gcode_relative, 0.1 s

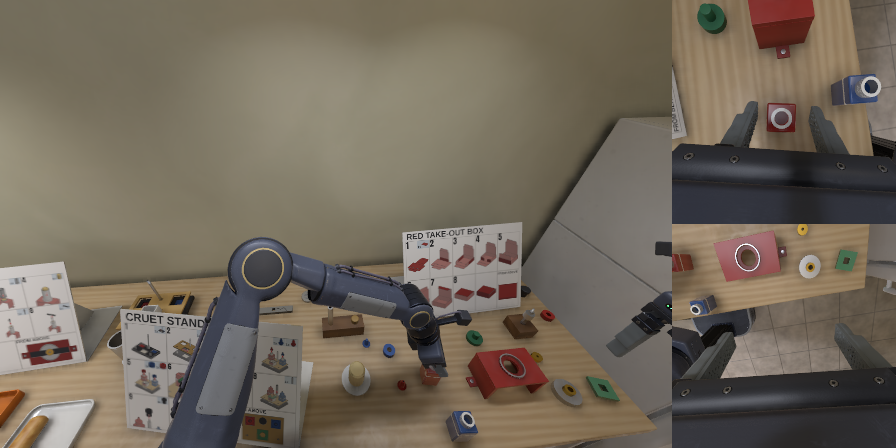R 253 -536 338, 0 0 -100, 0 -100 0, 110. L 339 -264 118, -7 -47 -88, -99 15 0, 56. Base. Camera 59 -3 744, 80 -1 -60, -1 -100 0

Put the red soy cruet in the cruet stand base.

T2 G91 G1 X0.4 Y0.0 Z-8.8 A0.0 B0.0 C0.5 S56.1
